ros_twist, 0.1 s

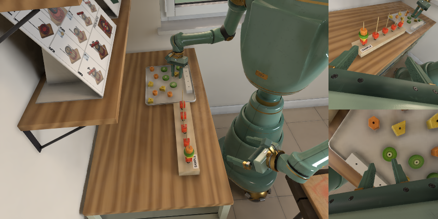R 256 -451 842, 18 8 -98, 36 -93 -1, 38. L 486 162 972, 5 -89 -45, -100 -5 0, 110. Camera 986 400 1719, -41 -56 -72, -77 64 -6

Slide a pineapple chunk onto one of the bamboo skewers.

right_twist: {linear: {x: -0.105, y: -0.147, z: -0.054}, angular: {x: -0.01, y: 0.29, z: -0.48}}
right_gripper: {position: 0.038}
left_twist: {linear: {x: 0.000, y: 0.000, z: 0.000}, angular: {x: 0.00, y: 0.00, z: 0.00}}
left_gripper: {position: 0.110}
